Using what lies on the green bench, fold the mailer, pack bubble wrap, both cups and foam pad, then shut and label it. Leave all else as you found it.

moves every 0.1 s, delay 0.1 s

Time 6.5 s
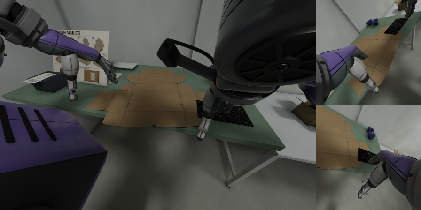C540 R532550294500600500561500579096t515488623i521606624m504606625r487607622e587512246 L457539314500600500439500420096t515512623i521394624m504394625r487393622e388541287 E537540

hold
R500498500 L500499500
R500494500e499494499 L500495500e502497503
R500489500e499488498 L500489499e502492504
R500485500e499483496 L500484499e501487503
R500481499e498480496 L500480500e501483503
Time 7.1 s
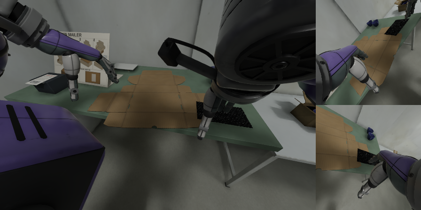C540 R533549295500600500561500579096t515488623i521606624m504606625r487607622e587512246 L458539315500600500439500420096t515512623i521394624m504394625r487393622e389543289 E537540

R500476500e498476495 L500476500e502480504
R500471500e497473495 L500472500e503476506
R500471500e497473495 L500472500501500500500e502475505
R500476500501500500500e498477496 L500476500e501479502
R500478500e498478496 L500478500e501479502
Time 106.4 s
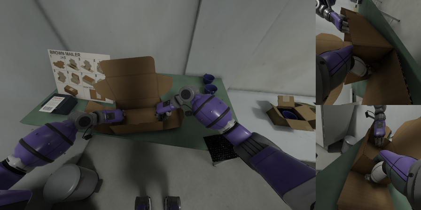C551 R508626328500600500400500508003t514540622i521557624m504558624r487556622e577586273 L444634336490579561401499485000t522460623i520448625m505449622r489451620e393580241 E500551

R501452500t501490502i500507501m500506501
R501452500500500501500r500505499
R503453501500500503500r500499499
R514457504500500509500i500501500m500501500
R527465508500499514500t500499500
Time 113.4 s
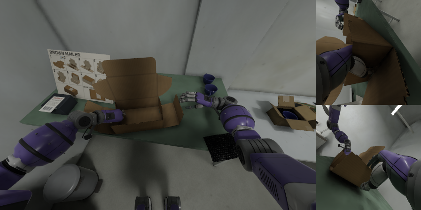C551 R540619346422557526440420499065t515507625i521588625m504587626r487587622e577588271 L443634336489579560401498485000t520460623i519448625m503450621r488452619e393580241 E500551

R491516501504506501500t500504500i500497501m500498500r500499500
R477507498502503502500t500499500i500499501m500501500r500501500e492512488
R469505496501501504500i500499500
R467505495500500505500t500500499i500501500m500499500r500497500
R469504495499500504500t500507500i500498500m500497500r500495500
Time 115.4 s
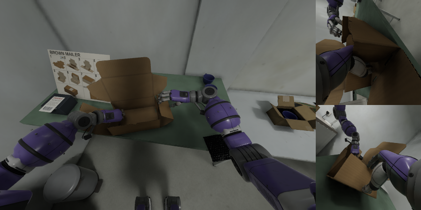C551 R511613343438576519422437497062t508504624i521581625m504581625r487583622e573593267 L442634337488578561401498484000t523460623i522448625m504453620r488452620e393580241 E500551

R494505499t507516500i500495500m500499500r500495500 Li497520490r500501500
R495504500t507514501 Li496521489m501507495
R502497504499496504500t507510501i500498500m500502500r500498500
R510489508499493506500t507506501i500501500m500504501r500504500 Lt497474488i498519490r500501500
R519490510500496509500t505494500i500510500m500511501r500513500 Lt498475488i500517491m502508494
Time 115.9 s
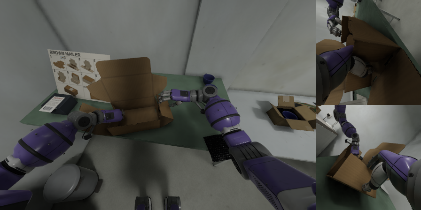C551 R511612344436575517424436494055t513511625i521580625m504582625r487580622e573592268 L443634336489578561401498484000t522460623i520448625m503453619r488453620e393580240 E500551

R528497508501500511500t501483500i500518500m500515500r500516500
R528513505501502512500t500481499i500519499m500518500r501516500 L502507499r500498501
R525523505502504513500t500486499i500513499m500514500r500513500 L502509499
R515526503502505512500r500508500 L501510498
R507523500501505509500r500505500 L501512498t498471485m501500502
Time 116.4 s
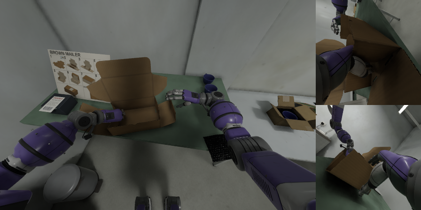C551 R524617347421557521440420494096t515490623i521605625m504605626r487604622e571589273 L443634336489578561401498484000t522459623i519447625m504452619r488452621e393580241 E500551

R500516500501503505500 Lr500501499
R497508500
R497504501500500500500
hold
hold
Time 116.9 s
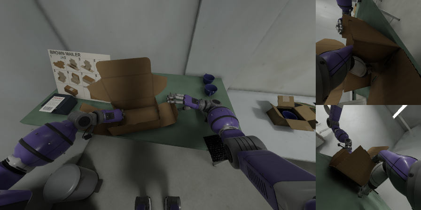C551 R524621347419553524444417495096t515489623i521605625m504606626r487606622e569590274 L443634337489579561401498484000t521458622i519446625m505450622r488453620e393580241 E500551

hold
L502511499499500499500
L502511499497500499500
L502511499496501499500
L502511499495501499500
hold
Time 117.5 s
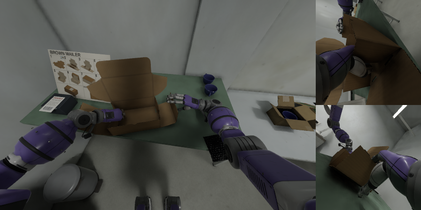C551 R524621347419553523444417495096t515489623i521605625m504606626r487606622e569590274 L443634337490581557401499484000t521458622i519446625m505450622r488453620e393579242 E500551

L502511499
hold
hold
R490502499 L502511499496500500500
R481504498 L502510500494500499500
R478504497 L501510500494500499500
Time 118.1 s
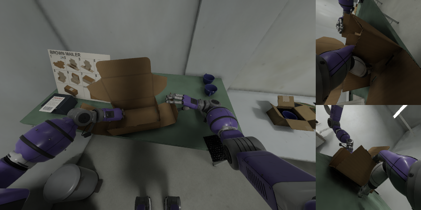C551 R520622346419553523444417495096t515489623i521605625m504606626r487606622e567591273 L442634337490583554401498484000t521458622i519446625m505450622r488453620e394579244 E500551

R480500497 L501510499494501499500
R484494498499499500500
R488490499499498500500 L502511499
R489487500499498499500
R488487499499498498500
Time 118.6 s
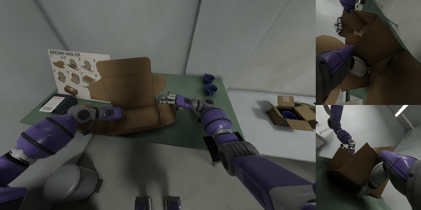C551 R512618345419554521443418495096t515488623i521605625m504606626r487606622e565594270 L442634337491586551401499484000t521457622i519446625m505450622r488453620e394579245 E500551

R487488499499498497500i500501500
R486489499499498496500
R485490499499497496500i499500500e503499501
R485492499499497496500t501502501
R491496500t501503501
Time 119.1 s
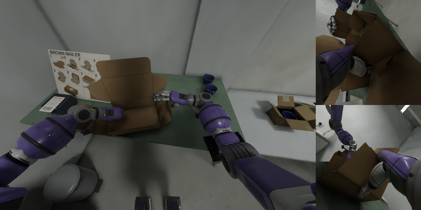C551 R505612344422560517438422493096t515487622i521605625m504606626r487606622e566594269 L442634337491586551401499484000t521457622i519446625m505450622r488453620e394579245 E500551

Rt501504501
hold
Rt501504501
R502502502499500500500
R518504506t501505501i501500500
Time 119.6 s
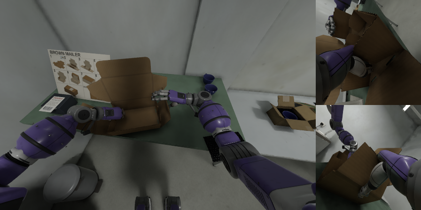C551 R504612343423562516437423493096t515488623i521605624m504606626r487606622e566594270 L442634337491586551401499484000t521457622i519446625m505450622r488453620e394579245 E500551

R535506511t500508503m500498500r500498500
R546502513499499496500t500505502m500496500r500495500
R546494511498497490500m500493500r500493500
R532477506497497485500t500499500m500489500r500490499
R517463502496498482500t500498499m500489499r500489500
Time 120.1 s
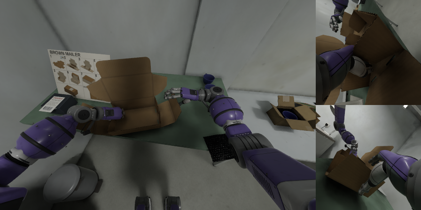C551 R524609348431571512428431493092t515494625i521604625m504598626r488598622e575586275 L442634337491586551401499484000t521457622i519446625m505450622r488453620e394579245 E500551

R502458496496499481500m500489499r500489500
R490462490495499482500m500488500r500488500
R476476485495499482500m500488500r500489500
R464490483495499482500m500488500r500488500
R457499482495499482500m500488500r500488500
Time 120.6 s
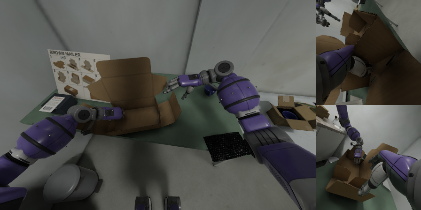C551 R520594342456590506410457496085t515492624i521604625m504580625r488581622e582581277 L442634337491586551401499484000t521457622i519446625m505450622r488453620e394579245 E500551

R458505483496499483500t500508502i500497501m500501500r500507500
R465517484496498482500t500523502i499488503m500500499r500511500e486495512
R475528488495498482500t500506500i500496500m500496500r500495500
R485530493495499483500t500504498i500494499m500496500r500490499
R492525497496499484500t500503498i500494498m500496500r500489499
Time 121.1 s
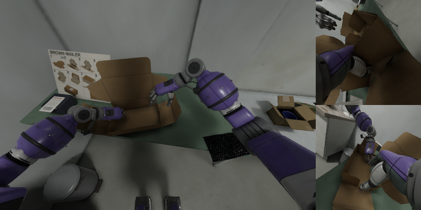C551 R503604333491600496400491496064t515504625i521595626m504572625r488575622e574578284 L443634337491586551401499484000t521457622i519446625m505450622r488453620e394579245 E500551

R498518499497499487500t500509499i500491499m500498500
R499511500498500492500t500513500i500489500
R500506500t500513500i500487500
R500502501500500499500t500511500i500488500
Rt500503500i500488500
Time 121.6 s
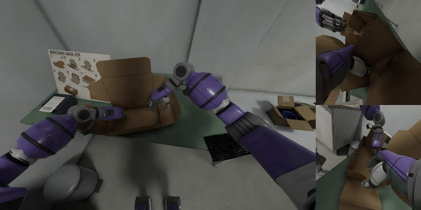C551 R503609332505600493400505496037t515521624i521577625m504570625r488571621e570577286 L443634337491586551401499484000t521457622i519446625m505450622r488453620e394579245 E500551

Rt500503500i500495500
Rt500499500
R500501501t501515497i500493498m500496499
R500512501t500503500i500495500m500496500r500496500
R499532502t499502501m500496501
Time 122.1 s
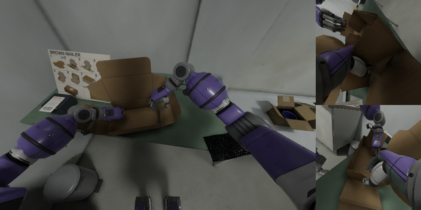C551 R503611332505600493400505496021t516530623i521567624m504567625r488570621e570578286 L443634337491586551401499484000t521457622i519446625m505450622r488453620e394579245 E500551

R499543502500499500500t499503502i500494501m500492501r500491500
R500539502t499509500i500490500m500495500r500490500
R501529502t500505500i500495500m500494500r500496500
R501519501t500503500i500497500m500498500r500496500
R500509501t501509497i500495498m500496499
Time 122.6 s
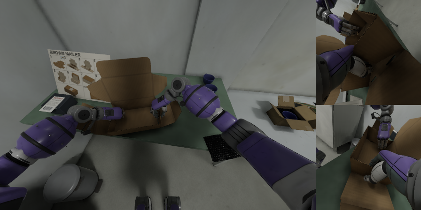C551 R503628333505600493400505495010t515534625i521560625m504559626r487560621e568582282 L443634337491586551401499484000t521457622i519446625m505450622r488453620e394579245 E500551

R499504501t500502500i500498500m500498500r500498500
Rt501505498i500497499m500498499r500499500
Rt501512496i500494498m500496498r500497500
Rt502520492i499489496m500494497r500494500
Rt504529485i499483492m501490495
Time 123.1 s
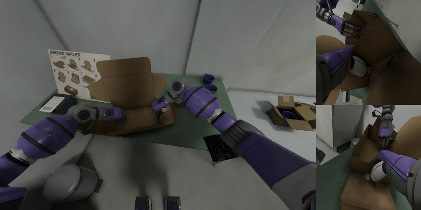C551 R503629333505600493400505495000t515542623i521555624m504556624r487555622e568583282 L443634337491586551401499484000t521457622i519446625m505450622r488453620e394579245 E500551

Rt505531482i499481491m501489495
R498503502i498480490m501488494
R497507502m500488495r500499500
R498509503502500500500
R499510502503500500500m500488494 L502511498499500500500
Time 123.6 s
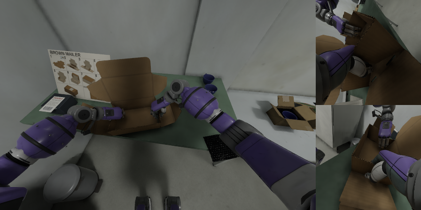C551 R502630333505600495400504495000t515543622i520554624m504557625r487552622e567583282 L443634337491586551401499484000t521457622i519446625m505450622r488453620e394579245 E500551

R500510502503500500500 L502511497503500501500
R500510502503500500500 L502511497506501502500
R501509501503500500500 L502511496508501502500
R501508501 L502511496508500501500
R501506501501501500500 L502511497505500501500
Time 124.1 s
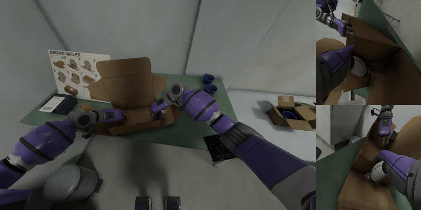C551 R502633334504600499400504495000t514543622i520554624m505557625r487552622e567584281 L443634337489579561401499484000t521457622i519446625m505450623r488453620e393580241 E500551

R500503500t504523489i500486494m500490495
R500501500t501508497i500495498m500496498
R500499500t500499500i500501500m500501500r500501500
R500491500r500502500
R500482501t500499500i500502500m500502500r500503500
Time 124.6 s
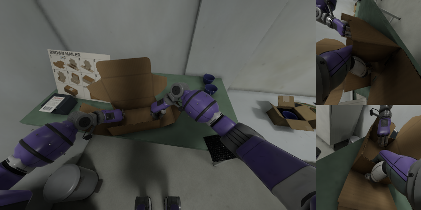C551 R502631333504600499400504495001t514541623i520556624m505558626r487553622e568584280 L443634336488578561401498483000t521457622i519446625m505450623r488453620e393580240 E500551

R501467501t500499500i500502500m500502500r500503500
R501458501t500493500i500506500m500505500r500507500
R501453503t501489501i500509501m499507500r500509500
R501455505500500501500r500510500
R508455508501500505500t501494501i501503501
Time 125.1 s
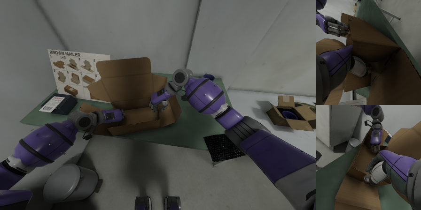C551 R502612334503600500400503495016t515532623i520564625m505564626r487562622e570580284 L443634337488578561401498483000t521457622i519445625m505450623r488453620e393580240 E500551

R518460510502501509500t500497501i501501500
R531471512503502514500
R541485513503502517500
R547494515504502518500
R548497517504503518500t500497500i500503501m500502500r500502500
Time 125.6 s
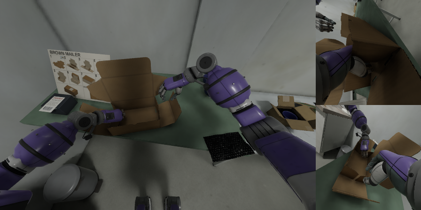C551 R518596341478597507402478498023t515528624i521566625m504566626r487567622e583577280 L442634337488578561401498483000t521457622i519445625m505450623r488453620e393580240 E500551

R549499518504503518500t500496500i500504501m500504500r500504500
R547504517504503518500t500498500i500502500m500502500r500502500
R539517514504503517500t500494500i500506500m500506500r500506500
R530532511504503517500t500498500i500502500m500502500r500501500
R518544508505503518500t500493500i500506500m500506500r500506500
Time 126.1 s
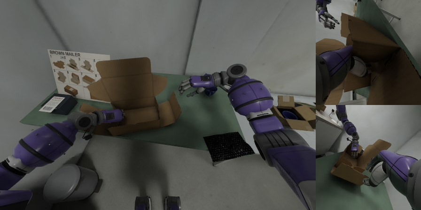C551 R538600348451586515413450500033t515523624i521571626m504571626r487572622e588579274 L443634337488578561401498483000t521457622i519445625m505450623r488453620e393580240 E500551

R507548505505502518500t500498500i500501500m500501500r500501500
R500540502505502516500t500493500i500506500m500506500r500507500
R499531501504503517500t500499500i500501500m500501500r500501500
R499520500504503516500t500494500i500506500m500506500r500506500
R499513500504502514500t501491500i500510500m500509500r500509500
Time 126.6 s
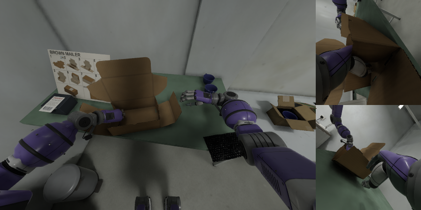C551 R540619350425561525437422498045t514517624i521577626m504577626r487578622e577584276 L443634337488578561401498483000t521457622i519445625m505450623r488453620e393580240 E500551

R499507501502501509500
R499504501501501504500
Rt500498500
R500501500500500500500
hold
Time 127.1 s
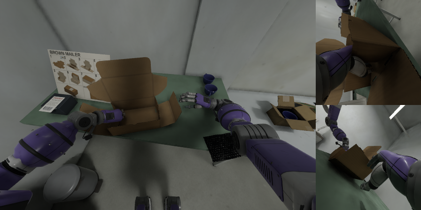C551 R540620350420553528444417496063t515508624i521586626m504585626r487586622e574581281 L443634337488578561401498483000t521457622i519445625m505450623r488453620e393580240 E500551

hold
R490506498499501500500i500499500
R481510495499501501500t500497500i500502500m500503500r500503500
R473510493500500502500
R471506495500500503500t500499500i500501500m500501500r500501500
R469506495
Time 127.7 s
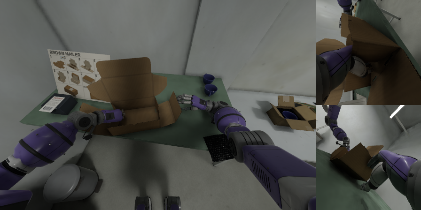C551 R531623348419551528446416497067t515506624i521588626m504588626r487589622e570588275 L443634337488578561401498483000t521457622i519445625m505450623r488453620e393580240 E500551

R469506494500501501500t500503500i500499500m500498500r500498500
R470503495500500501500t500504500r500498500e492513486
R473499496499499500500t500511500i500495500m500497499r500498500e494509490
R478492498498497497500t501519499i500490500m500494499
R481487498498496495500t501520497i500488499m500493499
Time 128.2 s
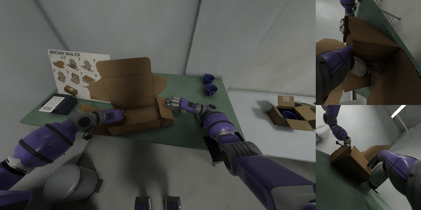C551 R518624345418550527447415498060t515511625i521586626m504585625r487586622e566593270 L443634336488578561401498483000t521457622i519445625m505450623r488453620e393580240 E500551

R484486498498495493500t500508499i500495500m500497500
R484486498498495491500t499494501i500501500r500497500
R484486499498495489500t499481501i500510500m500507500r500502500
R484488499499496489500t500481501i500511500m500508501
R490492500500498493500t500484500i500510500
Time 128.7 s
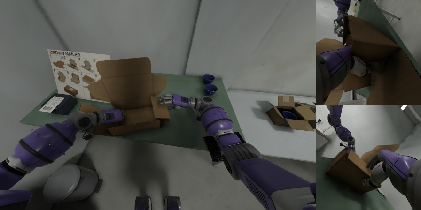C551 R509618344424563519436424496048t515518624i521580625m504582625r487585622e567594268 L443634336488578561401498483000t521457622i519445625m505450623r488453620e393580240 E500551

R496498500t500490499m500502500
Rt500497500i500501500
Rt500502500
R499500501500500499500i501500500r500501500
R492498501500499494500t500508500i500497500m500499500
